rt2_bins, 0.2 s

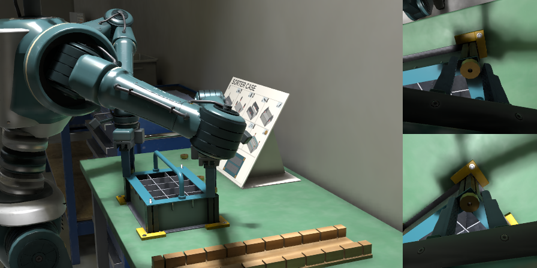R 370 -186 89, 0 0 -100, -56 -83 0, 37. L 262 75 88, 0 0 -100, 58 82 0, 37. Base. Camera -262 -1315 529, 46 86 -23, 88 -48 -3

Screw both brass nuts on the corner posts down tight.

0 128 128 128 128 129 206 169 128 128 128 128 128 201 169 128 128 128
